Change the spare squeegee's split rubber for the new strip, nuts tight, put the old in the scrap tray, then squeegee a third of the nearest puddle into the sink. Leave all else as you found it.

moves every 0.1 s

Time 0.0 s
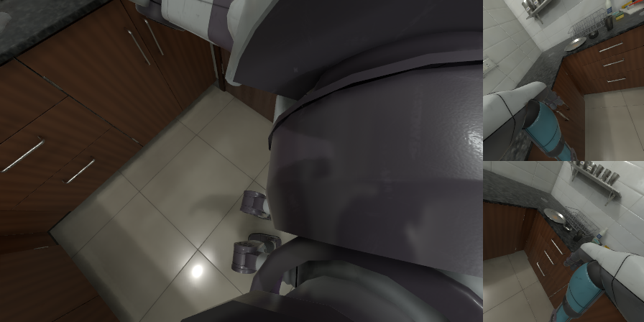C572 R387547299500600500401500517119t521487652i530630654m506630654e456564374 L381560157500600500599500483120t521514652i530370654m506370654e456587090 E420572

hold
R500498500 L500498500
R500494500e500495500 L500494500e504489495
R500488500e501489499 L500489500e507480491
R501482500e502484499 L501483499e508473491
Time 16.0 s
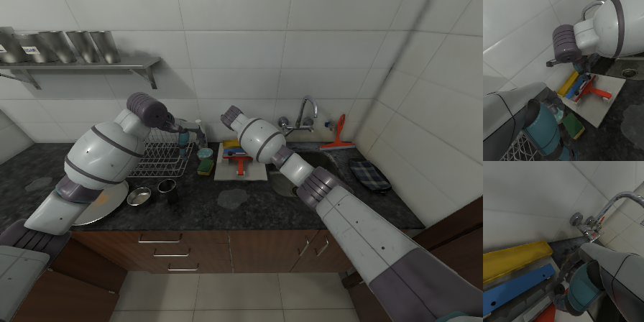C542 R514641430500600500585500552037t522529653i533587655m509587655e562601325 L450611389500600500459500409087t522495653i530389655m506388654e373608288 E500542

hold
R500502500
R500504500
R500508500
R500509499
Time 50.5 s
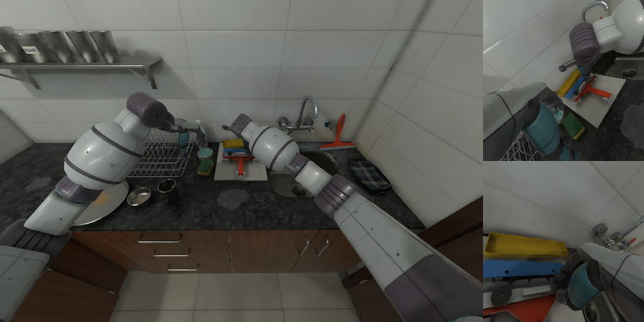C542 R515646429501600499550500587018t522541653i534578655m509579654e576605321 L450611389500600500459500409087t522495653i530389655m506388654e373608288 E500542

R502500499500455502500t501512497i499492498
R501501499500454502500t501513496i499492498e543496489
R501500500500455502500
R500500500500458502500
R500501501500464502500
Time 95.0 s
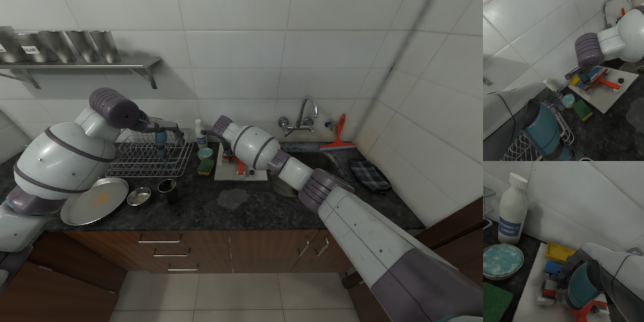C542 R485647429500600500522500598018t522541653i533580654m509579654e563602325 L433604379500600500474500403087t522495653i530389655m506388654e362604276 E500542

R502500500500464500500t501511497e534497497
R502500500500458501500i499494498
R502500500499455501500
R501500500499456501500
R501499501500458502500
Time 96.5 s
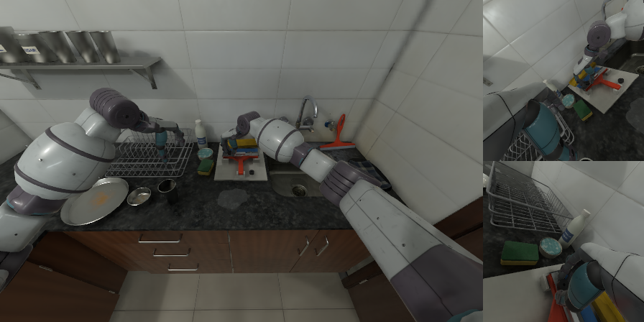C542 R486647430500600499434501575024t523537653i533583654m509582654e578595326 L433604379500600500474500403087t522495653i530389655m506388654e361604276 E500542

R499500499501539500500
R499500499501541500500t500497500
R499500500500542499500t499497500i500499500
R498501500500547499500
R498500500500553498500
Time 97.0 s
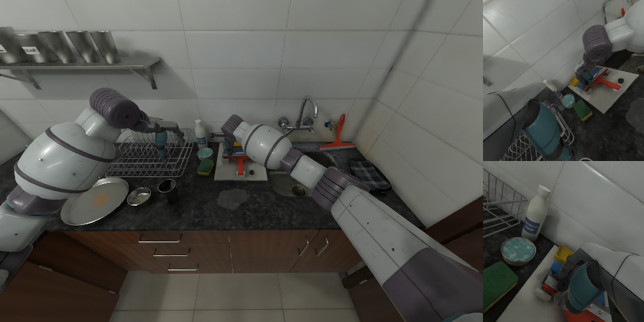C542 R485648429498600499504501600029t522534653i533583654m509583654e572600325 L433604379500600500474500403087t522495653i530389655m506388654e361604276 E500542

R498499500501545498500t499503500i500498500m500497500
R498498500501524498500t499504500i500496500m500495500
R500500500501507498500
Rt500503500i500496500m500501500
Rt501500500i500501500m500499500
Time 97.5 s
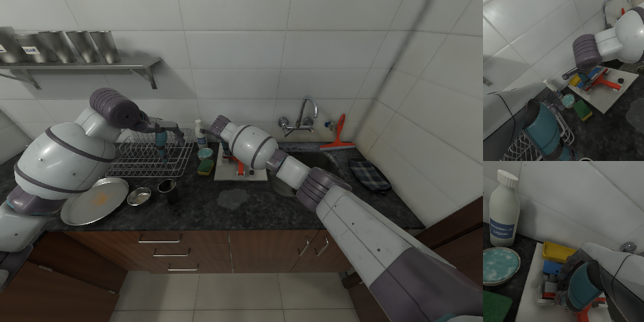C542 R485647429499600500535500594022t521537653i534579654m509580654e561601325 L433604379500600500474500403087t522495653i530389655m506388654e361604276 E500542

Rt501506499i500499500m500497499
Rt501508498i499497499m500495498
Rt500504499i500498500m500498499
Rt500505499i500497499m500496499
Rt500506498i500496499
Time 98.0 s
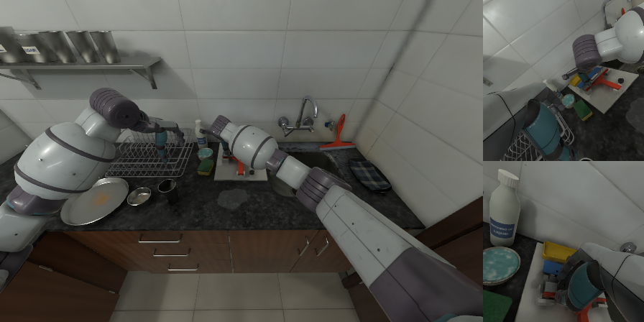C542 R485647429500600500535500594020t522539653i534579654m509579654e561601325 L433604379500600500474500403087t522495653i530389655m506388654e361604276 E500542

R500500500500495500500t500508498m500495499
R500500500500484500500
R501500500500473500500e528498499
R502500501500463500500
R502500501500457501500t500509498i499496499m500495498
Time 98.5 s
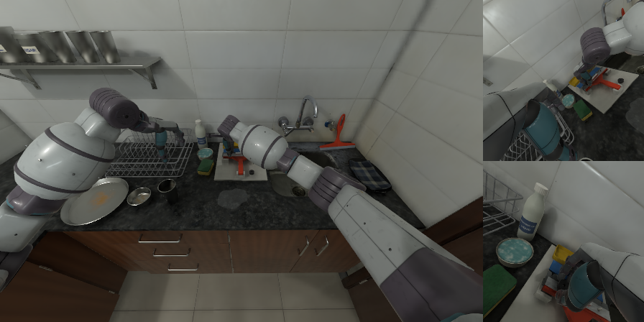C542 R485647429501600500493500600018t522539653i534578654m509578654e570600325 L433604379500600500474500403087t522495653i530389655m506388654e361604276 E500542

R502500501499455501500t500511497i499495499m500494498
R501500501499456502500t500512497i499494499
R501500501500459502500e513487503
R501500501500462502500e506484506
R501500501500463501500
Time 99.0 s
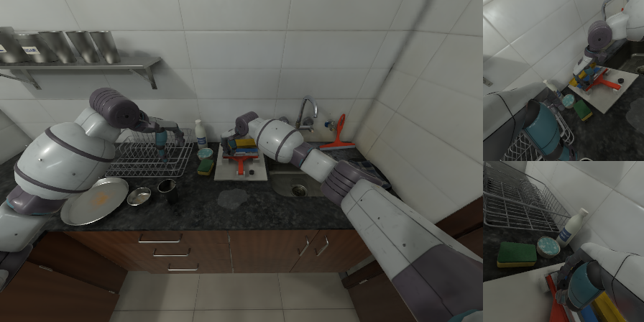C542 R485647430501600501429500570018t522539653i534577655m509578654e579594326 L433604379500600500474500403087t522495653i530389655m506388654e361604276 E500542

R501501501499467501500t500508498i499497499m500496498
R500500500499481501500t500502500i500499500m500499500
R500500500499495501500t500499500i500500499m500501500
R500499500499503500500i500501500
R500499500500507500500t500499500m500501500
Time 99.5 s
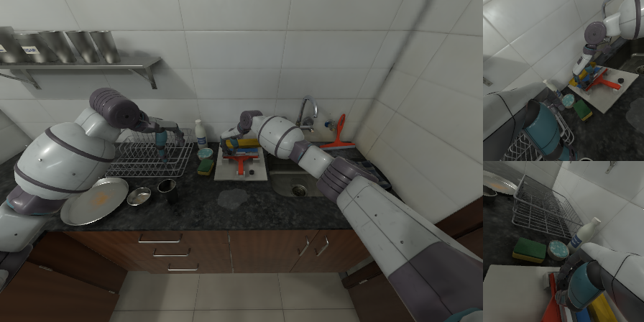C542 R486647430500600500416500554021t522538653i534579654m509579655e575592327 L433604379500600500474500403087t522495653i530389655m506388654e361604276 E500542

R500500500500518500500i500501500m500501500e509507495
R500500499500530500500t500497500i500503500m500503500
R500500499500536500500t500497500i500504500m500504500
R499499499500539500500i500503500m500503500
R499501499500541500500
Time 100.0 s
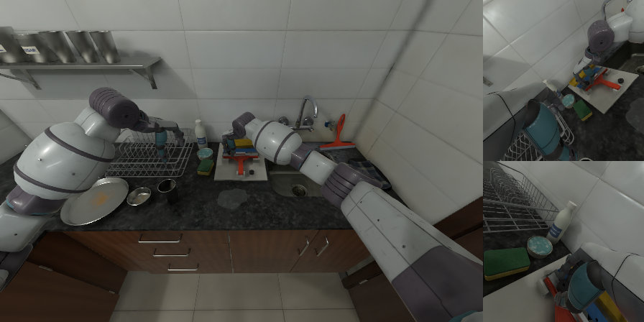C542 R485647429499600499457501590028t522534653i534583654m509583655e579596325 L433604379500600500474500403087t522495653i530389655m506388654e361604276 E500542

R498500499501542499500t500499500
R499500500501547499500t500499500
R498501500500553499500e457504504
R499501500500545498500t500504500i500497500m500496500
R498499500501524498500t500505500i500495500m500494500
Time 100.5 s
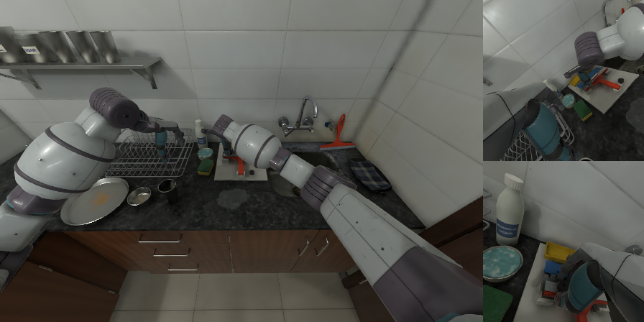C542 R485647429498600500533501594026t522535653i534581654m509581655e565599326 L433604379500600500474500403087t522495653i530389655m506388654e362604276 E500542

hold
Rt500499500i499500500m500499499
Rt500502499i499500500m500498499
Rt500507498i499498499m500497498
Rt501510498i500496499m500495499
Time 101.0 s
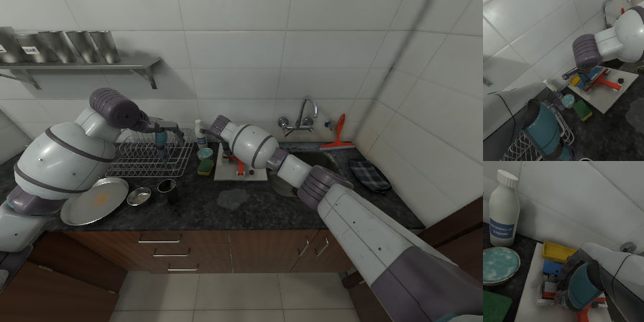C542 R485647429499600500535500594020t522538653i533579654m509578654e562599326 L433604379500600500474500403087t522495653i530389655m506388654e361604276 E500542

Rt500507499
Rt501507498
Rm499496498
R500500500500495500500t501509498i499496499m499495498
R501500500500485500500
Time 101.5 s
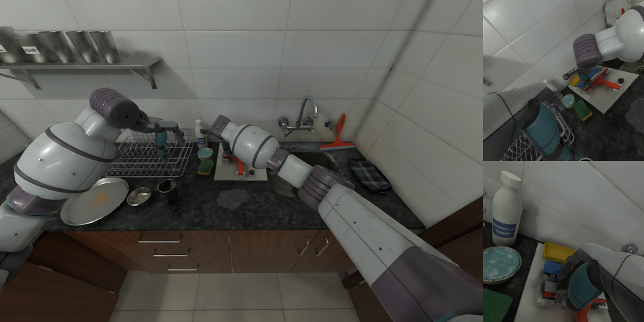C542 R485647429500600500530500595018t522539653i534578654m509577654e563599326 L433604379500600500474500403087t522495653i530389655m506388654e362604276 E500542

R501500500500472500500
R502500500500462500500t500509498i499495499m500495498e534496498
R502500500500457501500t500510497m500494498
R501500499500455501500t499511497i499493499
R501500500499457501500t499512496i499493498
